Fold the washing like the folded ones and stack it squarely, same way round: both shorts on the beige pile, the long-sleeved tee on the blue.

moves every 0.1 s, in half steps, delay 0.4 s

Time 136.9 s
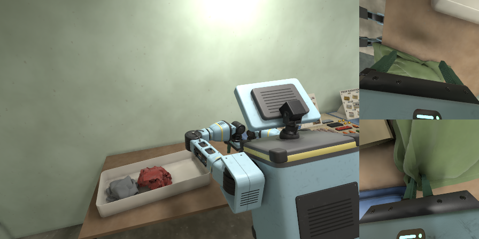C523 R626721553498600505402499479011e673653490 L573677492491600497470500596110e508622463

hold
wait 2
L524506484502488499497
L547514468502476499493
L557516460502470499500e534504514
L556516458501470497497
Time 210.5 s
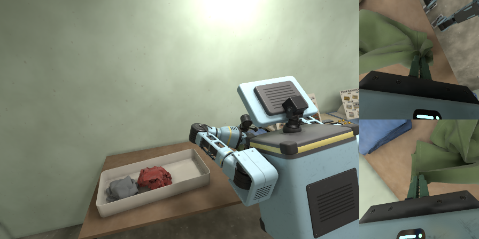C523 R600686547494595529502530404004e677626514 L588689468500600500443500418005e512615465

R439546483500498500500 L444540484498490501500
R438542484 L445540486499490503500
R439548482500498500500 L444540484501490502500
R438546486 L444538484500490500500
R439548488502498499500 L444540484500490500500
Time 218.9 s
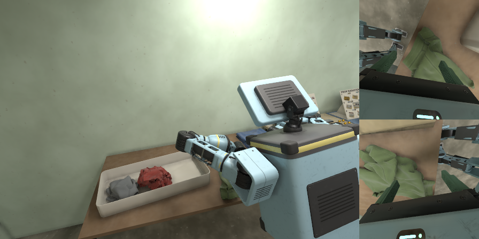C523 R621686477481598493531499405110e703630509 L564692455491599496456500590110e496615451

R555474551495514519500 L535542495503518492500
R555474556497514519500 L535540495503518492481
R557474557497514519500 L535540497502518495500e532530526
R556476553496512521500 L535540497502516495497
R544474545496510523500 L523536497500510496500
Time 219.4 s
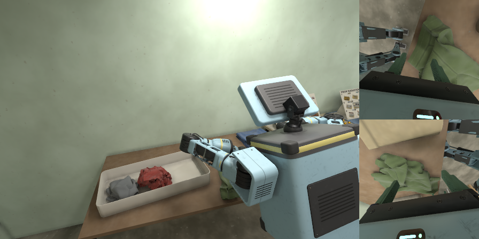C523 R634680490464593493520500402110e731629493 L573702453496600499471500596061e503623458

R529472540497508525500 L508530499501504497500
R521470537498506527500 L502528499
R523474536498506527500 L500528500
R523474536500508526500 L503528501500500500503
R523474536500508526500 L503528501
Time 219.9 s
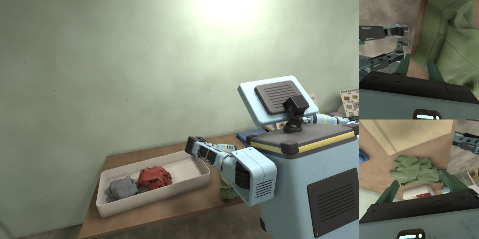C523 R647672503445583494510500400110e748627475 L580712452500600500482500598045e509631462

R523472536498506527500 L503528501500500500496
R523474536497506525500 L501524502
R515484522500504515500 L500516500
R505494507500502506500
hold
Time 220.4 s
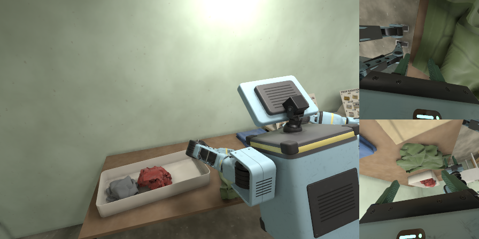C523 R653665513426567497504500400110e753626465 L581720453500600500482500598042e510637462

hold
hold
hold
L499508498498500501494
R501500502
hold
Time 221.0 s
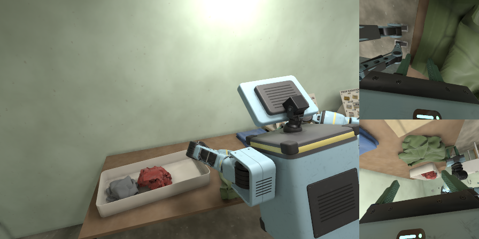C523 R655663515421561499501500400110e754625463 L581721453500600501482499598043e510638462

L499508498496500500500
L499508498496500500493
hold
hold
hold
L500508494496500500493
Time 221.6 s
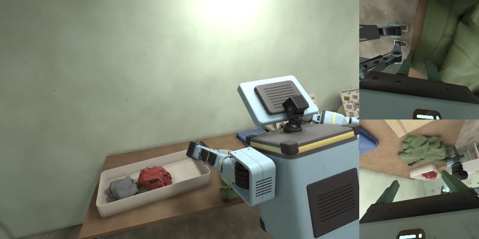C523 R655663515421562499502500400110e754625463 L581721453500600502482498598031e510638462

hold
hold
hold
L499508496498500501494
hold
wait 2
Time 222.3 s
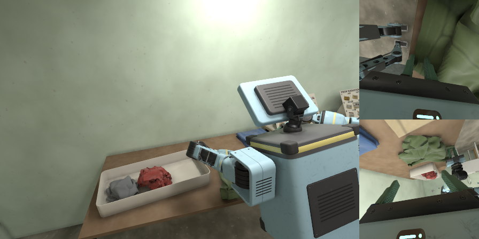C523 R655663516421562499501500400110e754625463 L581721453500600501481499598024e510638462

L499508496496500500493
hold
hold
hold
L500508494498500501495
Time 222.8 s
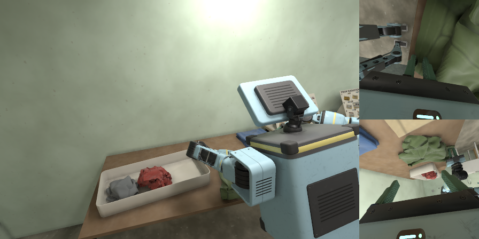C523 R655663516421562499501500400110e754625463 L581721453500600502482498598013e510638462

Le504500505
L499508496
hold
hold
hold
hold
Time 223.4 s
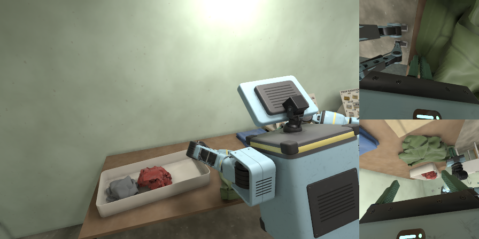C523 R655663516421562499501500400110e754626463 L581721453500600502482498598008e510637463

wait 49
L496478506
L494448513
L493432516498500501495
L494430513
L493432516
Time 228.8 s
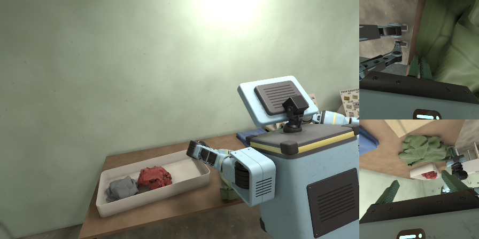C523 R655663516421562499501500400110e754626463 L580719453500600501482499598006e510636463

L494434517e487444490
L494434517
L494432517499500498500
L494430524501498491500
L494428535505496485500
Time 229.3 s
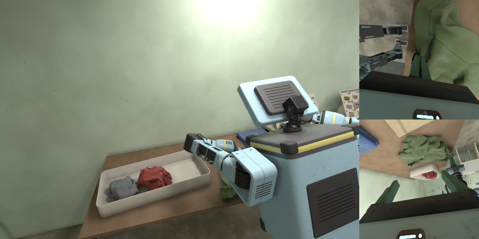C523 R655663516421561499502500400110e754625463 L579701458500600500481500598003e506622461

L494426539506494483500
L495424541505494481500e465468456
L495424541505494481500
L494424539506492483500
L497422540506492483500
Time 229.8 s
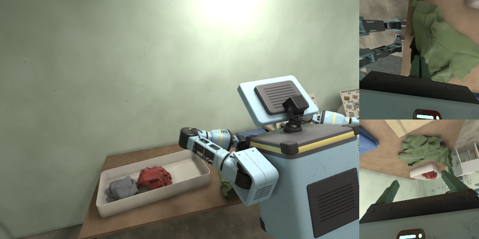C523 R655663516421561499502500400110e754625463 L577682465509600503479499598003e498611453

L499424539503494481500
L496426538503494481500e484486472
L494426539505494481500
L494424539505494481500
L494426539505492481500
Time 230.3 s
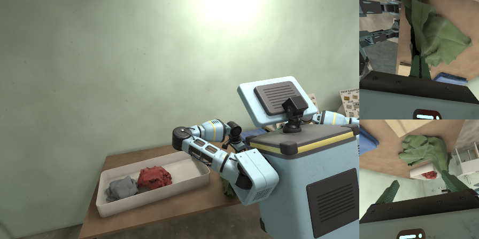C523 R655663515421561499501500400110e754626463 L576661476525596508473499596003e491605443

L495422541506492483500
L495422541506494483500e499486492
L495418536507494480500
L496414532509494479500
L494412528509496479500e497488488
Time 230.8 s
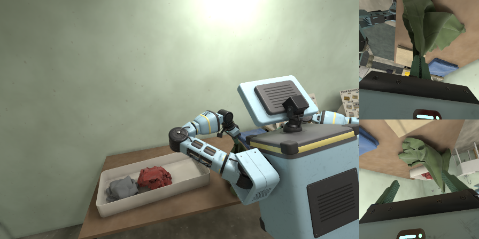C523 R655663516421562499502500400110e754625463 L575640486541590515467500594003e488603438

L495414526509496479500
L495412526509496479500
L495414526509496479500
L496410527511496478500e504488499
L496412527511494478500
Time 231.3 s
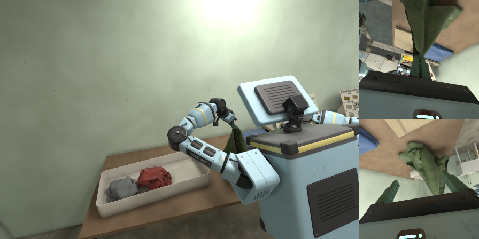C523 R655662516421561499502500400110e754625462 L573618495556580523463499593003e488600435

L495412526509494479500
L493410526509496479500e510484504
L493408526509496479500
L495414526509496479500
L497440514507496486500
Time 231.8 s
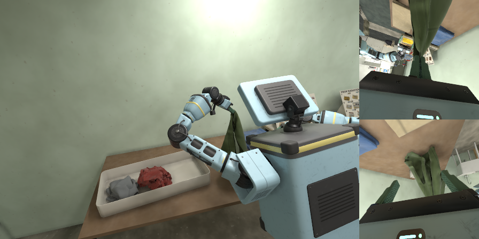C523 R655663516421562499502500400110e754625463 L572594502568566532459500591003e489597436

hold
hold
L500500500
hold
hold
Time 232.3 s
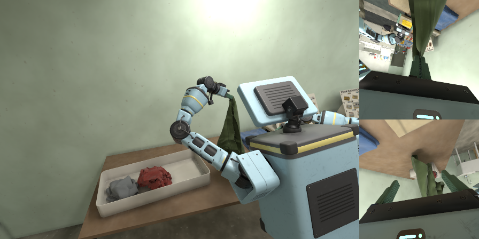C523 R655663516421562499501500400110e754626463 L571578507575554537456500590003e492594438

hold
hold
hold
hold
hold
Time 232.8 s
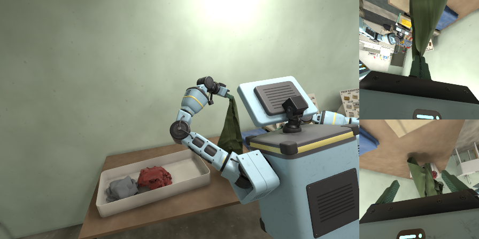C523 R655663516421562499501500400110e754626463 L571578507575554537456500590003e492594438

hold
hold
hold
hold
R497496499
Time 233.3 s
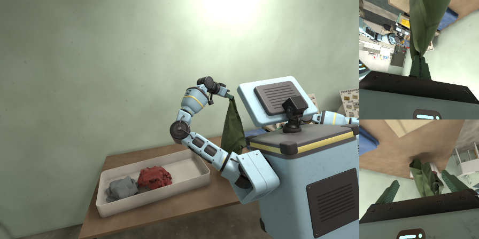C523 R655663516421562499502500400110e754626463 L571578507575554537456500590003e492594438

R482474492498500512500
R464450484499500524500
R457438483501500530500
R458436482499500530500
R458434482499500530500
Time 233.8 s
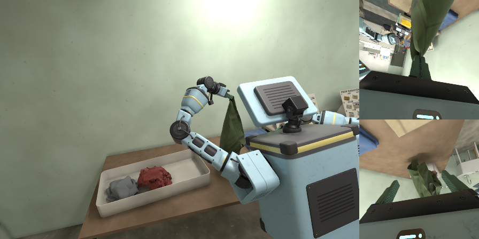C523 R654660515419559498502499400110e754626463 L571578507575554537456500590003e492594438

R460434482500500532500
R459436480500500532500
R464440480499500529500
R477462486499500518500
R491486495
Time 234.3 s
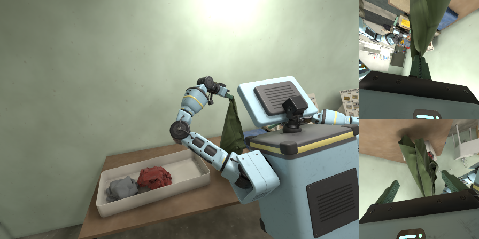C523 R642643510406535499502500400110e754625463 L571578507575554537456500590003e492594438

hold
hold
hold
hold
hold
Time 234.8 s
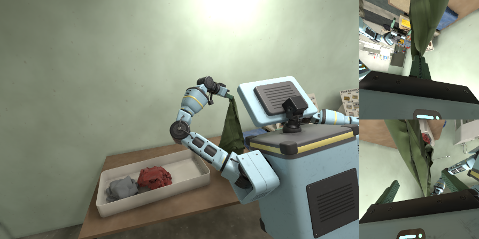C523 R637635508402521499501500400110e754626463 L571578507575554537456500590003e492594438

hold
hold
hold
hold
hold
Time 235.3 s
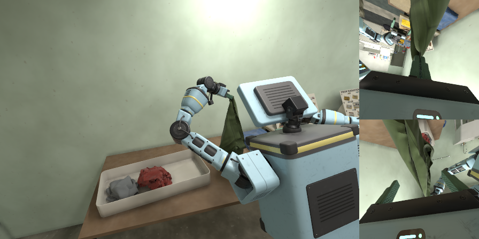C523 R637635508402521499501500400110e754626463 L571578507575554537456500590003e492594438

hold
hold
hold
hold
hold
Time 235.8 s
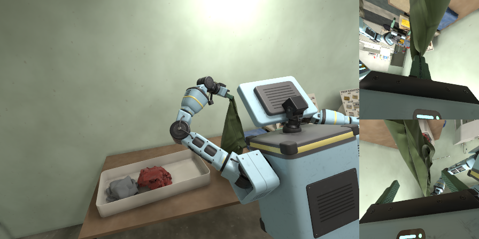C523 R637635508402521499501500400110e754626463 L571578507575554537456500590003e492594438

hold
hold
hold
hold
hold
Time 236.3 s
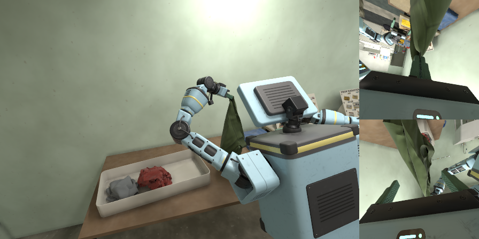C523 R637635508402521499501500400110e754626463 L571578507575554537456500590003e492594438

hold
hold
hold
hold
hold
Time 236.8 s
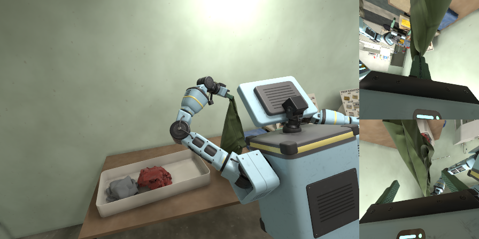C523 R637635508402521499501500400110e754626463 L571578507575554537456500590003e492594438

hold
hold
hold
hold
hold
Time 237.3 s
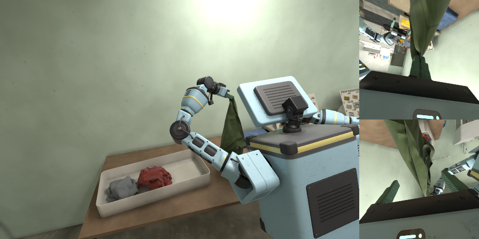C523 R637635508402521499501500400110e754626463 L571578507575554537456500590003e492594438

hold
hold
hold
hold
hold
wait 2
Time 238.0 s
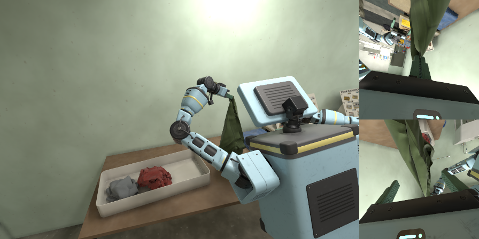C523 R637635508402521499501500400110e754626463 L571578507575554537456500590003e492594438

hold
hold
hold
hold
hold
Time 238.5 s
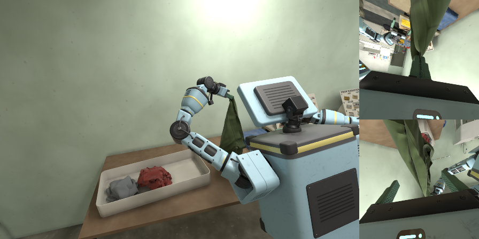C523 R637635508402521499501500400110e754626463 L571578507575554537456500590003e492594438

hold
hold
hold
hold
hold
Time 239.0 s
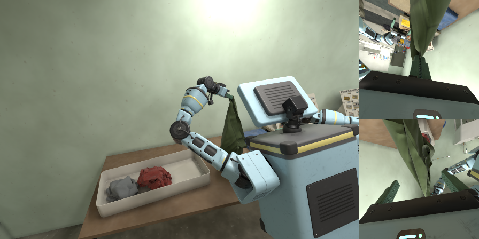C523 R637635508402521499501500400110e754626463 L571578507575554537456500590003e492594438

L498498501
R494496502501500497500 L499496507501490497500
R488492503501502497500 L497494514501480497500
R486490502500504496500 L498492516500476500500
R486492502500504496496 L499492518500476500500e504476488
R486492503500504496500 L499492518500476500500
R487494505500504494500 L496492517500476500500
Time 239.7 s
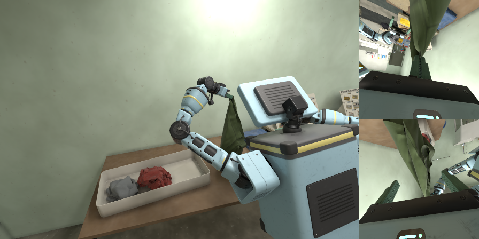C523 R636634508403523499501500400110e753626465 L570577508573554542450500586003e492593437

R486494503 L496496517500476500500
R484492504500504496500 L498494516502478499500
R484492504500504496500e491490516 L499492518502478499500
R485492506500504494497 L497492519500476500500
R487490505 L496492517500476500500
